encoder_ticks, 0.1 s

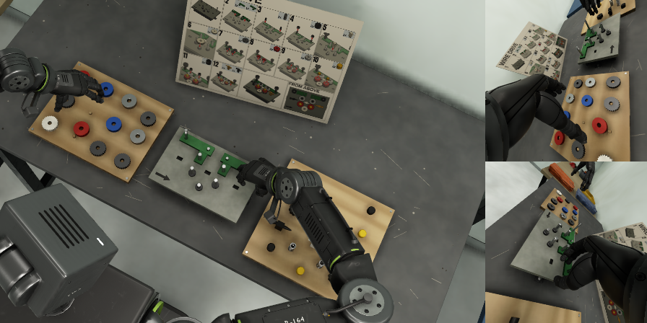R joints 87 56 -109 104 108 -36 -43, 478 -160 101, 2 2 -100, 25 97 2, 30, tips 13 18 104, 20 59 105, 5 62 105, -8 34 55, -18 33 50. L joints 72 81 -87 117 88 -42 -11, 450 281 144, 0 0 -100, -71 71 0, 81, tips 13 10 103, 18 -89 104, 3 -90 105, -11 -90 102, -24 -88 86. Torso joints 810. Base. Camera 34 -251 1396, 35 10 -93, 46 -89 8
3035,2681,803,3230,3282,1634,1562,30,13,18,104,20,59,105,5,62,105,-8,34,55,-18,33,50,2872,2968,1058,3384,3046,1570,1921,81,13,10,103,18,-89,104,3,-90,105,-11,-90,102,-24,-88,86,810,0,0,2048

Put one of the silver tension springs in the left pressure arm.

3043,2819,781,3302,3233,1653,1615,25,13,20,105,20,58,105,5,59,105,-8,34,55,-17,33,50,2872,2967,1058,3384,3045,1570,1922,81,13,10,103,18,-89,104,3,-90,105,-11,-90,102,-24,-88,86,810,0,0,2048
